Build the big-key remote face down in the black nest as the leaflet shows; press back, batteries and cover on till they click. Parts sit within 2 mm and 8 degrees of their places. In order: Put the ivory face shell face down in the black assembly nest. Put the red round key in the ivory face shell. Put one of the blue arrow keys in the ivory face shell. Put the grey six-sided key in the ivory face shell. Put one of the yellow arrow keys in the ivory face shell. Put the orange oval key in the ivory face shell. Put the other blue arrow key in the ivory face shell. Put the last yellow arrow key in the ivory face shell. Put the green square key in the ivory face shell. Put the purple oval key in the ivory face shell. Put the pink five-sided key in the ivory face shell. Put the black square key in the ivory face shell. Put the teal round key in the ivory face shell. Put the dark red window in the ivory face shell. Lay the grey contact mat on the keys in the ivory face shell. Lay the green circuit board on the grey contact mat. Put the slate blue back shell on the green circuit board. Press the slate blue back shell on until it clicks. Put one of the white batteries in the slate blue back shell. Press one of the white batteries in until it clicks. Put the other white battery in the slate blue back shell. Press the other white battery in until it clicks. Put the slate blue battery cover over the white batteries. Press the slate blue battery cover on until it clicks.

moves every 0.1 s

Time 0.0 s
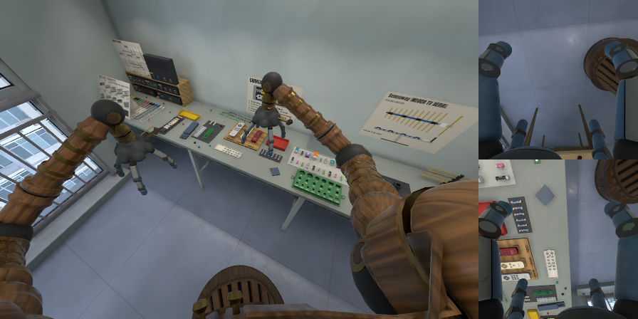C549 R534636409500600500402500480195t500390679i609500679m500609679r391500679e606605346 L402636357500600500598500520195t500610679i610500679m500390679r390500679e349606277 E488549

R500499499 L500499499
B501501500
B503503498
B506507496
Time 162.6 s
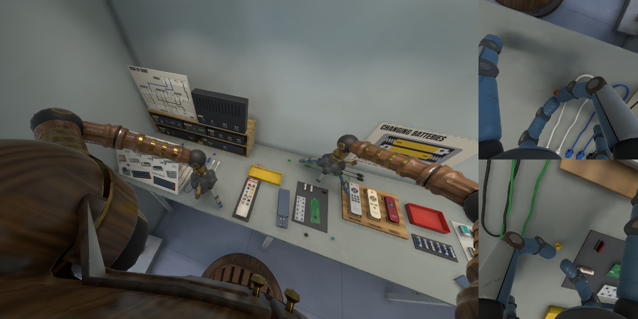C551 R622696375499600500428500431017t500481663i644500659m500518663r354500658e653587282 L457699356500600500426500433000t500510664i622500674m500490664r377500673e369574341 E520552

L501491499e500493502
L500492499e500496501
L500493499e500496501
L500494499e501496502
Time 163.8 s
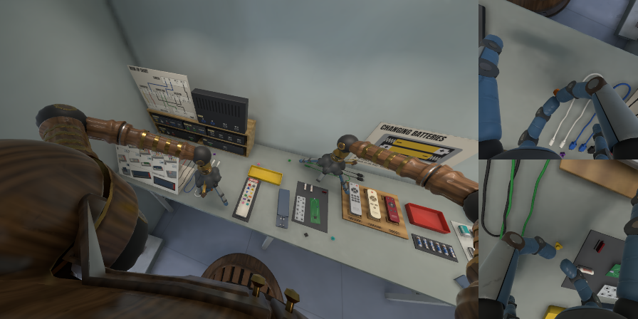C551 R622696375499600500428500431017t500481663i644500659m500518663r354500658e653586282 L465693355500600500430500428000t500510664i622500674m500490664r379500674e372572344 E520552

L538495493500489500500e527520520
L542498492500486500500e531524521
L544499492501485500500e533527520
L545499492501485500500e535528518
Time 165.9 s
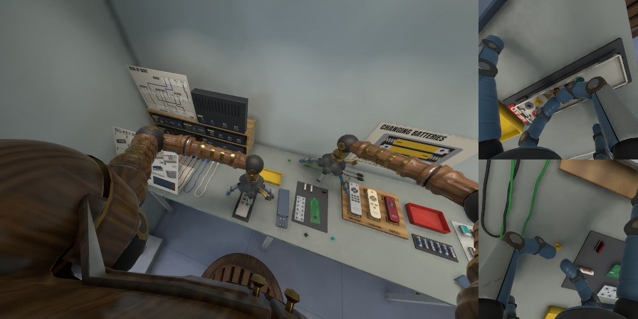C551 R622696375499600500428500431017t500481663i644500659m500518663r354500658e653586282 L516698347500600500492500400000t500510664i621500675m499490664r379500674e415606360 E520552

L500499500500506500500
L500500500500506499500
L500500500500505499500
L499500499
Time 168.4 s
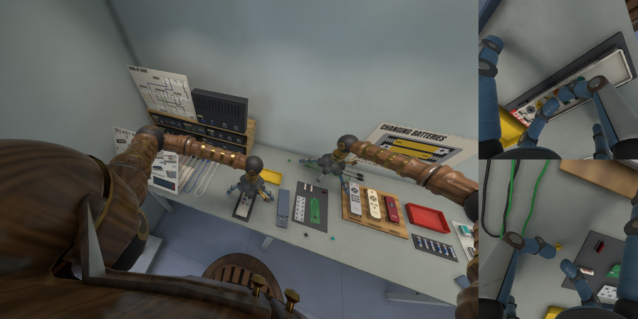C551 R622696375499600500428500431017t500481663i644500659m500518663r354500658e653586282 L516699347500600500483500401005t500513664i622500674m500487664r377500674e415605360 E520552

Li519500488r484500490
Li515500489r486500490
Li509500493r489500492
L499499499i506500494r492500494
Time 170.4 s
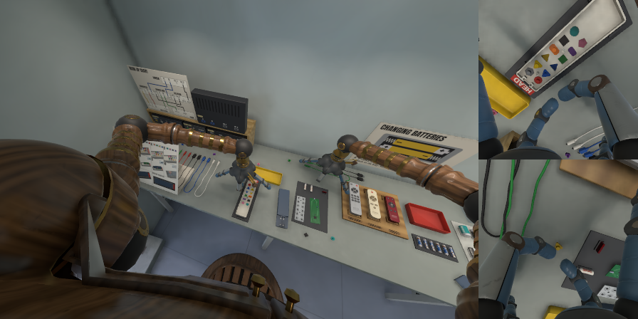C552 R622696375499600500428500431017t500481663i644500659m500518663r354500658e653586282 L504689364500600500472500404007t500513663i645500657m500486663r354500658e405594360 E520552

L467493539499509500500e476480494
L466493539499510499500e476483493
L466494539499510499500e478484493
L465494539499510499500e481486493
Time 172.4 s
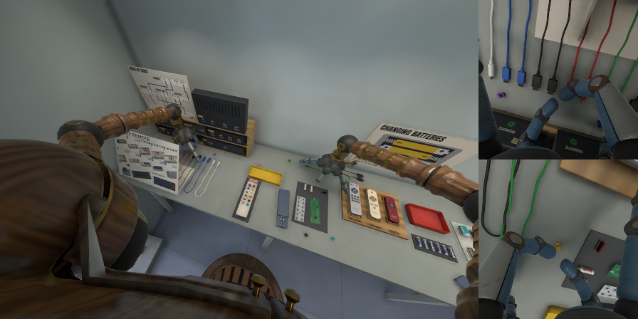C552 R622697375499600500428500431017t500481663i644500659m500518663r354500658e653587282 L420694423511598486420500440007t500513663i646500657m500486663r354500658e375586343 E520552

L491501502
hold
hold
L501498499501500500500
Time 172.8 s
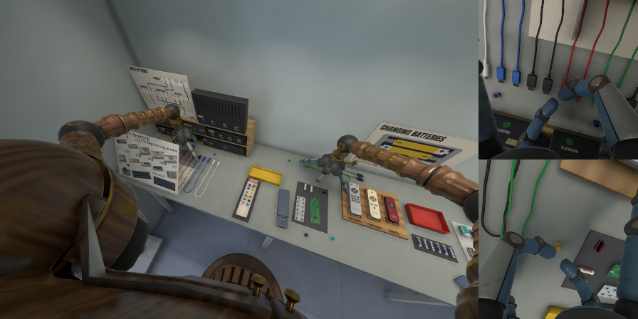C552 R622696375499600500428500431017t500481663i644500659m500518663r354500658e653587282 L419694424510598486420500440007t500513663i646500657m500486663r354500658e375586343 E520552

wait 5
L501498499
hold
hold
hold
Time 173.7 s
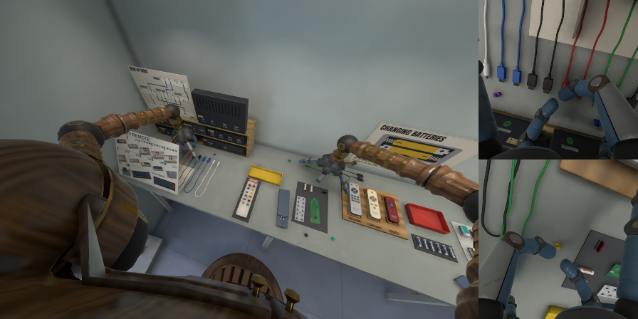C552 R622696375499600500428500431017t500481663i644500659m500518663r354500658e653587282 L419694424510599486420500440007t500513663i646500657m500486663r354500658e375586343 E520552

L500502499
L500506499
L501508499
L501509499
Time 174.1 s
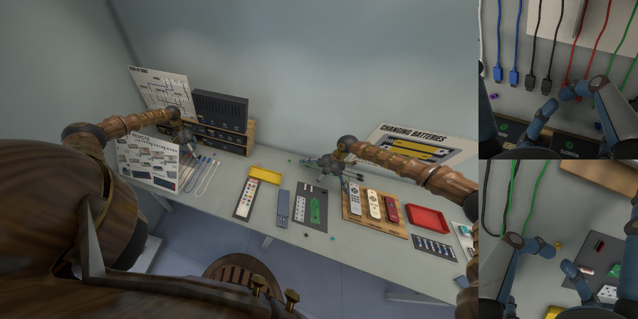C552 R622696375499600500428500431017t500481663i644500659m500518663r354500658e653587282 L419697424510598486420500440007t500513663i646500657m500486663r354500658e376588343 E520552

L501508499
L501506499
L501503498
L501501497e504499505
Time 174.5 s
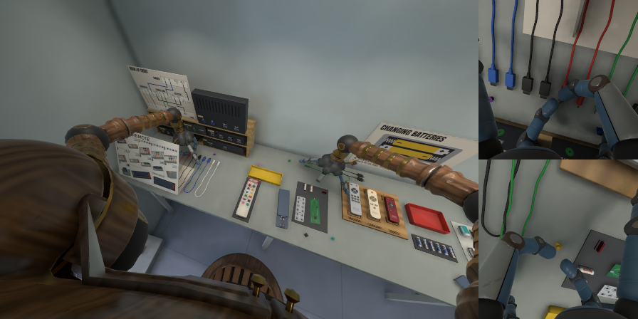C552 R622696375499600500428500431017t500481663i644500659m500518663r354500658e653587282 L419700424510598486420500440007t500513663i646500657m500486663r354500658e377590343 E520552

L502499496
L503498495
L503499493
L504499493
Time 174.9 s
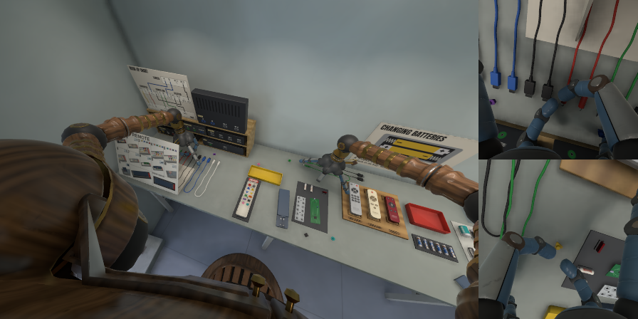C552 R622696375499600500428500431017t500481663i644500659m500518663r354500658e653586282 L420700422510599486420500440007t500513663i646500657m500486663r354500658e376589343 E520552

L504498493
L504498492
L505499492
L505499492
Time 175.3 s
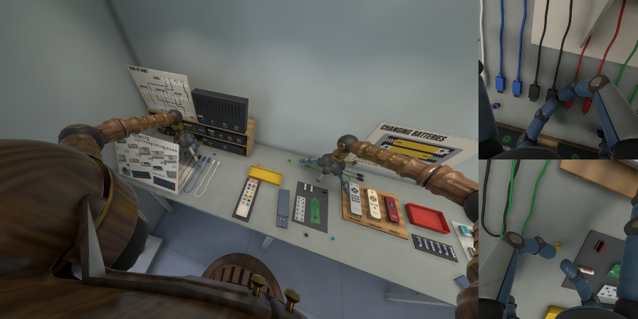C552 R622696375499600500428500431017t500481663i644500659m500518663r354500658e653586282 L422700419510599486420500440007t500513663i646500657m500486663r354500658e374589341 E520552

L504499493
L504499494
L503499495
L502498496
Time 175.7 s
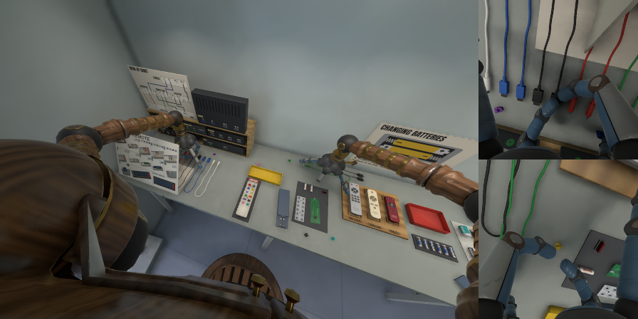C552 R622696375499600500428500431017t500481663i644500659m500518663r354500658e653586282 L423700417510599486420500440007t500513663i646500657m500486663r354500658e373589340 E520552

hold
hold
hold
L501499501499500500500
L503499503
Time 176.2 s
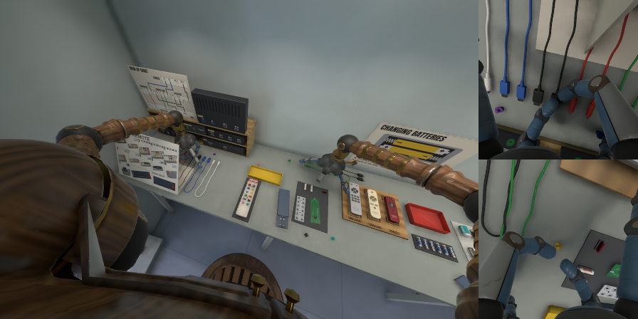C552 R622696375499600500428500431017t500481663i644500659m500518663r354500658e653586282 L423700417510598486420500440007t500513663i646500657m500486663r354500658e374589341 E520552

L505498504
L505498502
hold
L502499497
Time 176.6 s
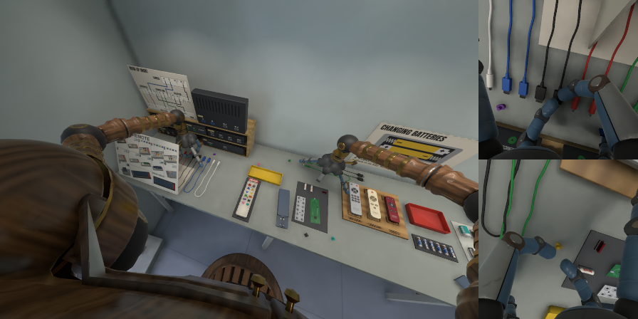C552 R622696375499600500428500431017t500481663i644500659m500518663r354500658e653586282 L425700419510598485420499440007t500513663i646500657m500486663r354500658e375589342 E520552

L502499495
L502499494
L503499493
L503498492
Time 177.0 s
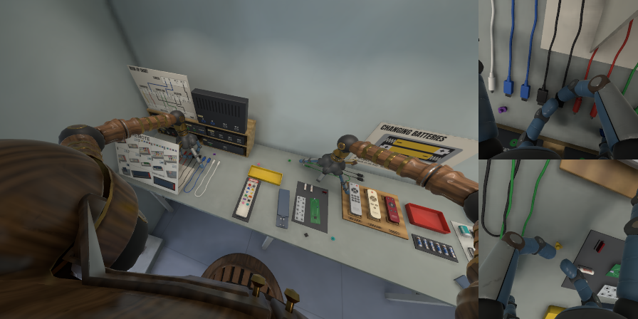C552 R622696375499600500428500431017t500481663i644500659m500518663r354500658e653586282 L426700417510598485420500440007t500513663i646500657m500486663r354500658e374589341 E520552

L503498492
L502499494
L502499495
L502499495
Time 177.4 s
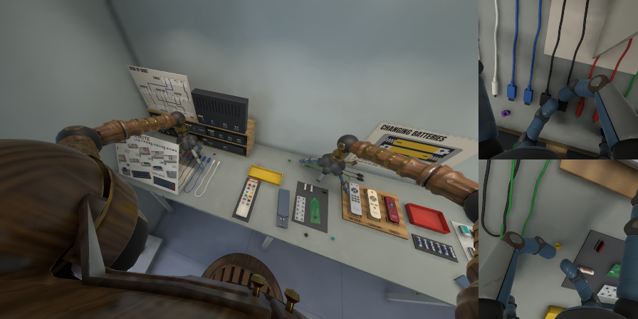C552 R622696375499600500428500431017t500481663i644500659m500518663r354500658e653586282 L427700414510598486420500440007t500513663i646500657m500486663r354500658e373589340 E520552

Le503498503
hold
hold
hold
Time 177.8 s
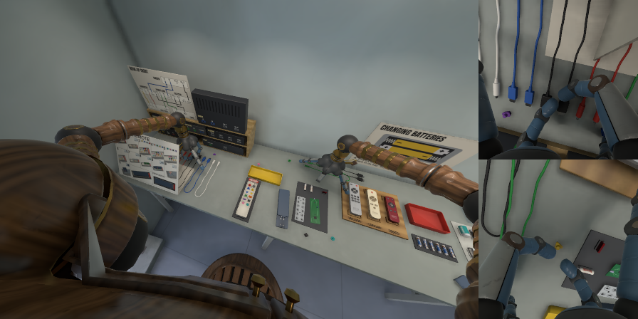C552 R622696375499600500428500431017t500481663i644500659m500518663r354500658e653587282 L427700414510598485420500440007t500513663i646500657m500486663r354500658e373588340 E520552

L499498498
L497498498501500500500
L498498497
L500498496
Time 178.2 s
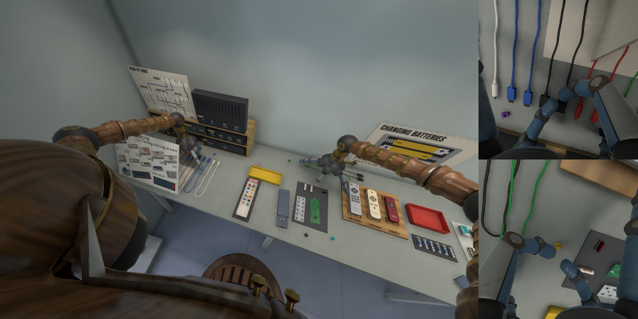C552 R622696375499600500428500431017t500481663i644500659m500518663r354500658e653587282 L426700413510598486420500440007t500513663i646500657m500486663r354500658e372588339 E520552

L503498495
L503499494
L503499494
L503499495
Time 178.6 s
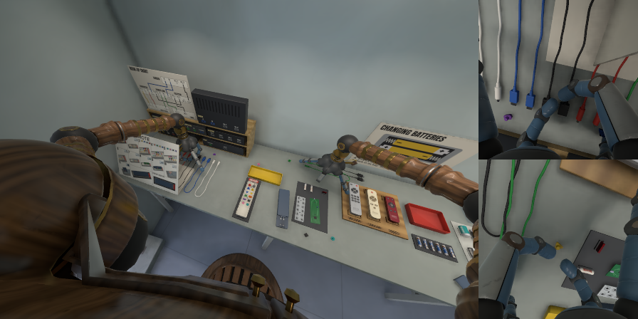C552 R622696375499600500428500431017t500481663i644500659m500518663r354500658e653587282 L427700411510598486420500440007t500513663i646500657m500486663r354500658e371588338 E520552

L502499496
L500498498
L499496501
L499493503
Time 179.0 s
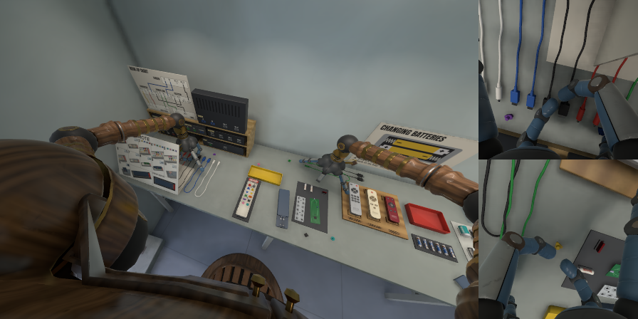C552 R622696375499600500428500431017t500481663i644500659m500518663r354500658e653587282 L427699412510598486420500440007t500513663i646500657m500486663r354500658e371588338 E520552

L499489503
L498487503
L499490502
L500496500
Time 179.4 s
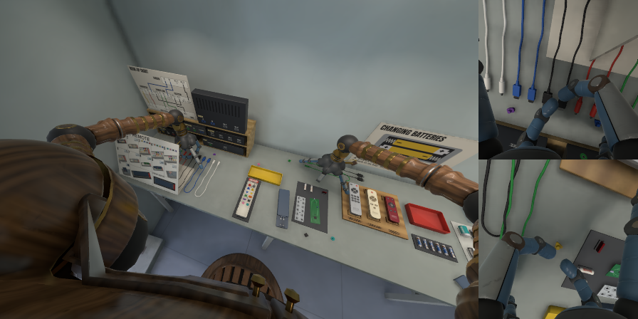C552 R622696375499600500428500431017t500481663i644500659m500518663r354500658e653587282 L426695413510598486420500440007t500513663i646500657m500486663r354500658e370586338 E520552

hold
hold
L496497505501499501500
L490495512502497502500e505495507
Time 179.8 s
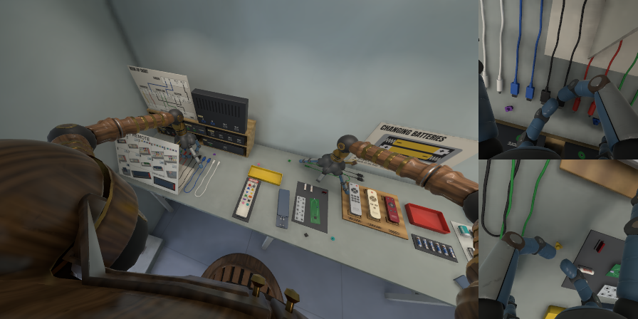C552 R622696375499600500428500431017t500481663i644500659m500518663r354500658e653587282 L425695415510599487420500439007t500513663i646500657m500486663r354500658e371586338 E520552

L485494519504496503500
L481495524505496504500
L478496527505495504500
L476499527505495505500e510499510
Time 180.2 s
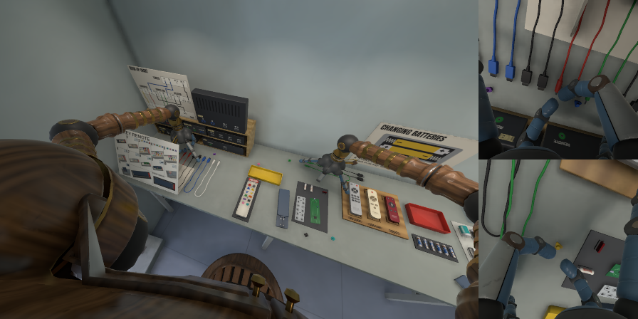C552 R622696375499600500428500431017t500481663i644500659m500518663r354500658e653586282 L415694426505600494425500434007t500513663i646500657m500486663r354500658e372584341 E520552

L477502525505495505500e511500510
L480503521505496504500e510503509
L485503515504497503500e509504507
L489502509e508504505
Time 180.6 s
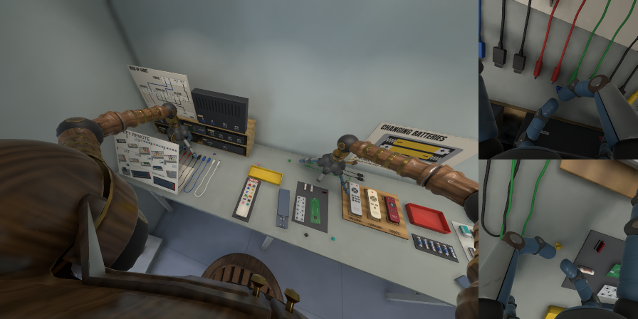C552 R622696375499600500428500431017t500481663i644500659m500518663r354500658e653586282 L407695435501600499429500430007t500513663i646500657m500486663r354500658e375584344 E520552

L495500504e506503504
L499500500
hold
hold
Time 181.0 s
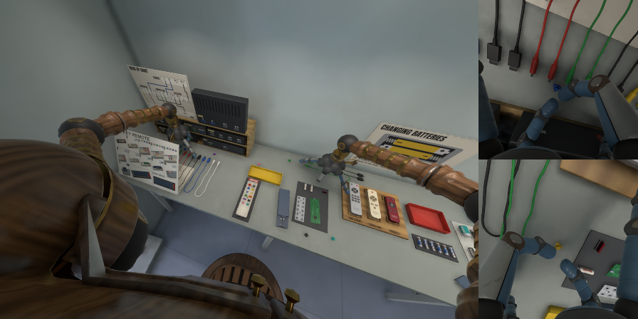C552 R622696375499600500428500431017t500481663i644500659m500518663r354500658e653586282 L406696436500600500429500430007t500513663i646500657m500486663r354500658e376585344 E520552

hold
L501502499
L502505500501499500500
L503507500
L503507499
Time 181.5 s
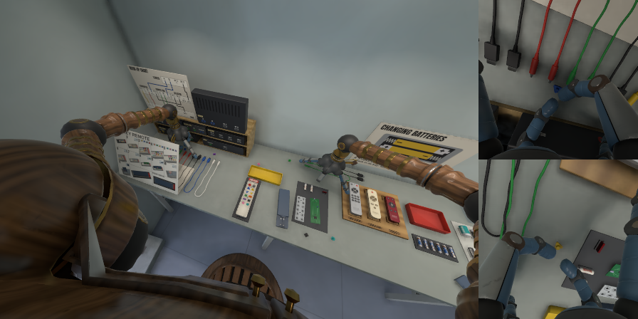C552 R622696375499600500428500431017t500481663i644500659m500518663r354500658e653586282 L407698437500600500429500429007t500513663i646500657m500486663r354500658e377586344 E520552

L502507499
L501506499
L501505499
L501504498
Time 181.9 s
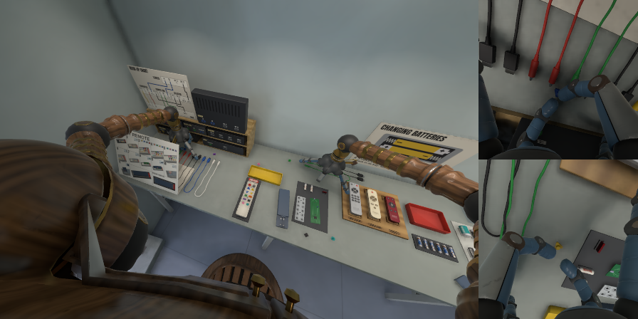C552 R622696375499600500428500431017t500481663i644500659m500518663r354500658e653586282 L407702437500600500429500429007t500513663i646500657m500486663r354500658e378588345 E520552

L500503498
L500502499
hold
L501499499
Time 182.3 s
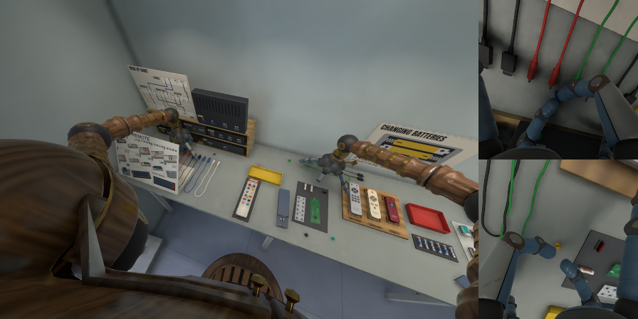C552 R622696375499600500428500431017t500481663i644500659m500518663r354500658e653586282 L407703437500600500429500429007t500513663i646500657m500486663r354500658e378589345 E520552

Lt500497500m500503500
Lt500494500m500505500
hold
Lt500495500m500505500
Lt500498498i499500501m500504497
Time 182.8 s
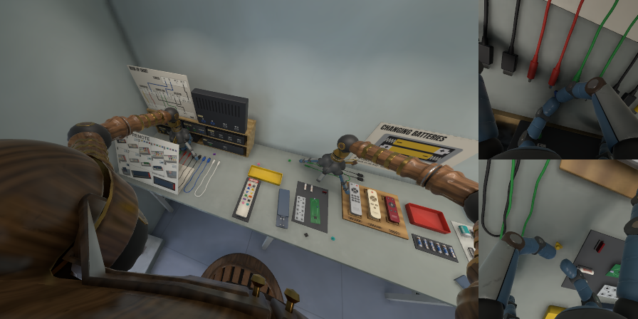C552 R622696375499600500428500431017t500481663i644500659m500518663r354500658e653586282 L407703437500600500429500429000t500509664i646500657m500489664r354500658e378589345 E520552

Lt500497496i496500504m500506494r504500504
Li493500506r508500507
Li492500506m500505495r509500508
Lt500497497i492500506r508500506
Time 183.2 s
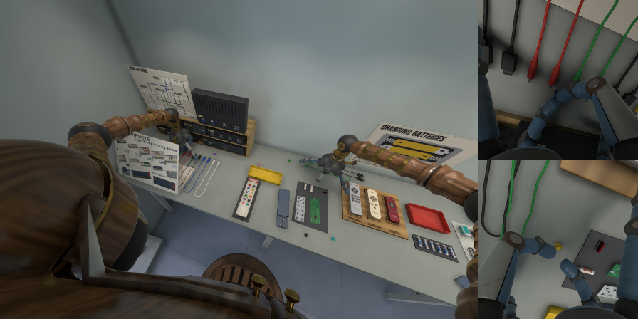C552 R622696375499600500428500431017t500481663i644500659m500518663r354500658e653586282 L407703437500600500429500429001t500509663i640500663m500489663r361500663e378589345 E520552

Li492500506r506500505
Li492500505r505500504
Li492500505m500505497r506500504
Li492500505r503500502
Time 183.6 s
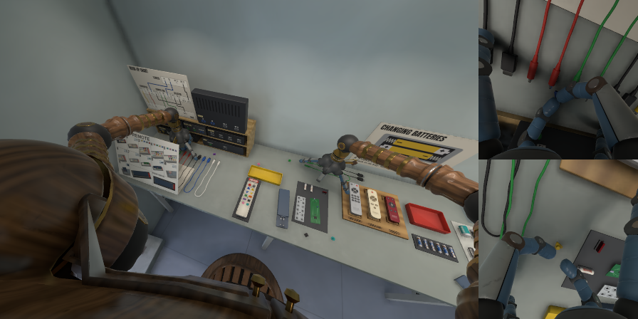C552 R622696375499600500428500431017t500481663i644500659m500518663r354500658e653586282 L407703437500600500429500429001t500510663i630500669m500489663r367500669e378589345 E520552

Li493500504
L500497498
L500495499i493500504r495500497
L500493499
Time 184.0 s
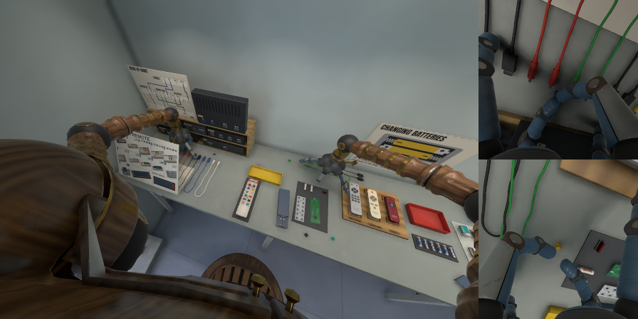C552 R622696375499600500428500431017t500481663i644500659m500518663r354500658e653586282 L407702437500600500429500429001t500510663i624500673m500489663r372500672e378589344 E520552

L501491498
L501489497e501493503
L501488496
L501487495
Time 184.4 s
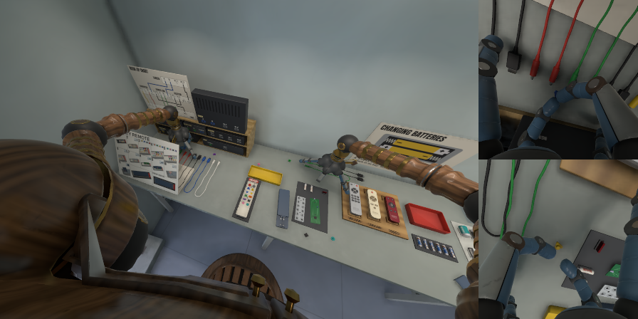C552 R622696375499600500428500431017t500481663i644500659m500518663r354500658e653586282 L407699436500600501429500429001t500510663i621500674m500489663r368500669e376586344 E520552

L503488494
L504488493
L504490492
L502493495
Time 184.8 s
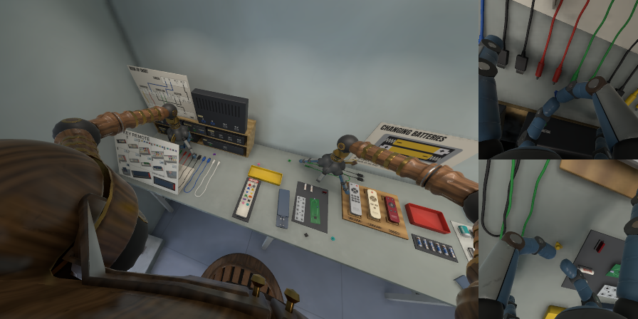C552 R622696375499600500428500431017t500481663i644500659m500518663r354500658e653587282 L409694433500600501429501429001t500510663i621500674m500489663r368500669e373583342 E520552

hold
hold
hold
L508496494500499500500
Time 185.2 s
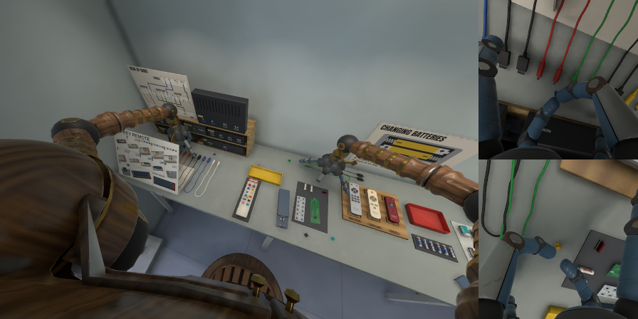C552 R622696375499600500428500431017t500481663i644500659m500518663r354500658e653587282 L409694433500600500429500429001t500510663i621500674m500489663r368500669e373583342 E520552

L517493489500498500500
L526491485500497501500e502492504
L532490482500497500500e503491505
L537491479499496500500e504495505
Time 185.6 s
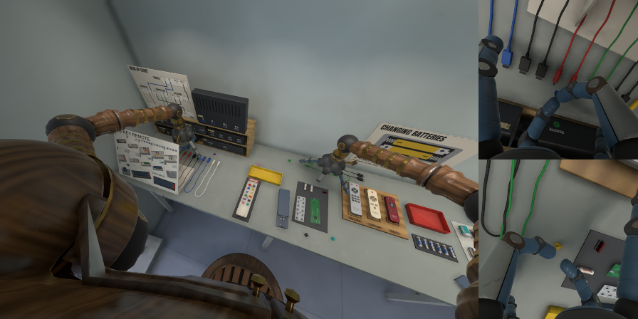C552 R622696375499600500428500431017t500481663i644500659m500518663r354500658e653586282 L419691428500600501432500427001t500510663i621500674m500489663r368500669e372580342 E520552

L539492477499495500500e505498505
L540496476499493500500e506500506
L540497476500492499500e508501507
L540499476500491499500e509503508
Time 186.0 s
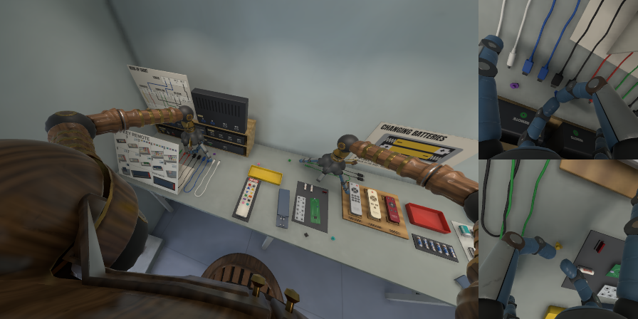C552 R622696375499600500428500431017t500481663i644500659m500518663r354500658e653586282 L436689418499600500440500420001t500510663i621500674m500489663r368500669e373578343 E520552

L540498476500490500500
L541499475499491500500
L542497475499491499500e514506511
L540499475499490499500e515506511
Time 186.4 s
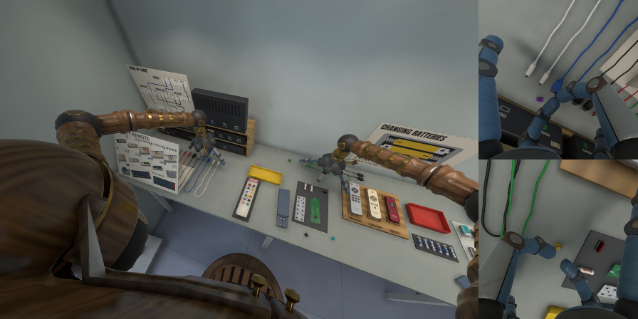C552 R622695375499600500428500431017t500481663i644500659m500518663r354500658e653586282 L454688407500600500453500412001t500510663i621500674m500489663r368500669e377579347 E520552

L539499474500490500500e516507511
L539499472500489500500e517509511
L539500470500488500500e517511510
L539500468500487499500e518513510
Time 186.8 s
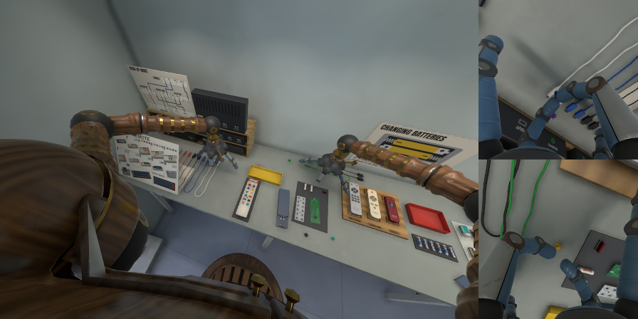C552 R622696375499600500428500431017t500481663i644500659m500518663r354500658e653586282 L471689396499600500469500405001t500510663i621500674m500489663r368500669e383583351 E520552

L540500464500486499500e519515510
L540500462500485500500e521517510
L540500460499485500500e524518510
L538502460499486500500e525519509
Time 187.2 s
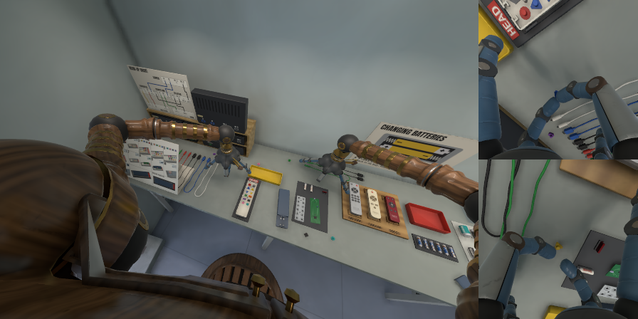C552 R622696375499600500428500431017t500481663i644500659m500518663r354500658e653586282 L488689380499600500491500400001t500510663i621500674m500489663r368500669e391589355 E520552

L537502461500486500500e526521508
L535503463500485499500e526522507
L532504465500485499500
L528504469500486500500
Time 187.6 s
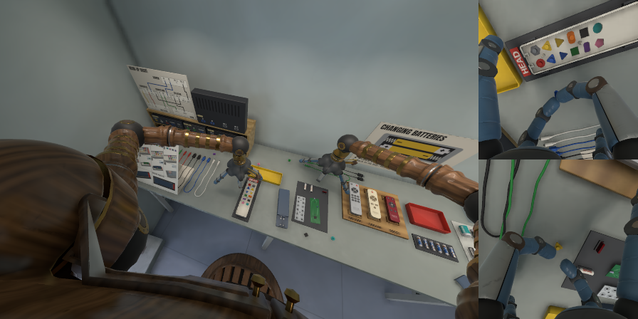C552 R622696375499600500428500431017t500481663i644500659m500518663r354500658e653586282 L504690364500600500514500401001t500510663i621500674m500489663r368500669e402598357 E520552

L524505474500486500500
L517507480500488500500
L511509486500491500500
L506513492e509509499
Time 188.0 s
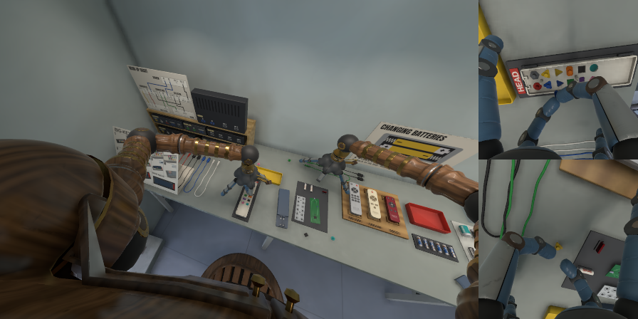C551 R622696375499600500428500431017t500481663i644500659m500518663r354500658e653586282 L512693355499600500532500405001t500510663i621500674m500489663r368500669e409607357 E520552

L503515496500499499500
L501510499
hold
hold
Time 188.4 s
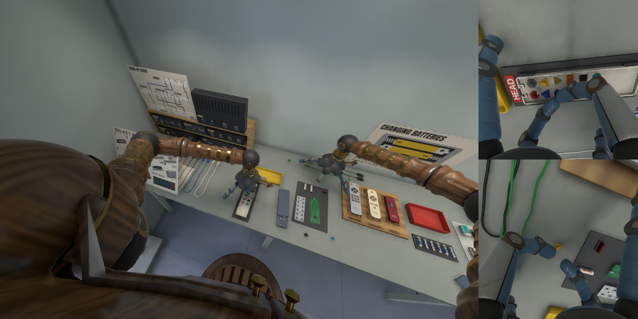C552 R622696375499600500428500431017t500481663i644500659m500518663r354500658e653586282 L513698354500600500533500405001t500510663i621500674m500489663r368500669e410609356 E520552

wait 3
L499500499
L498500499
Lt500497498m500506496
hold
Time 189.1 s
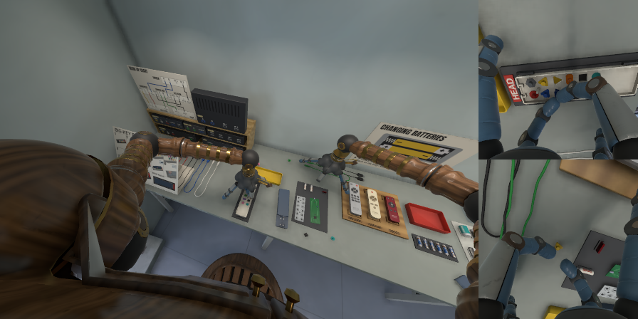C552 R622696375499600500428500431017t500481663i644500659m500518663r354500658e653586282 L512698354500600500532500405001t500510663i621500674m500489663r368500669e410609356 E520552

hold
L501500499501499501500
hold
hold
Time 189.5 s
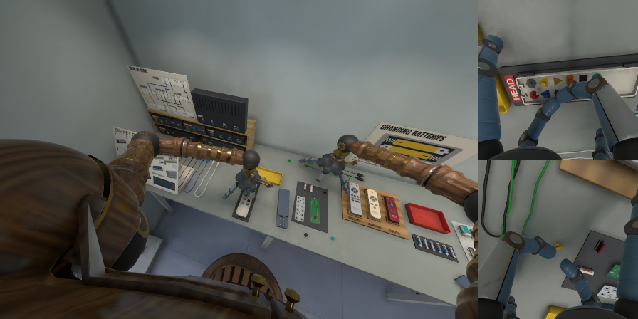C551 R622696375499600500428500431017t500481663i644500659m500518663r354500658e653586282 L513698354499600500533501406000t500510663i621500674m500490663r368500669e411609357 E520552

L500501499
hold
L499501499
hold
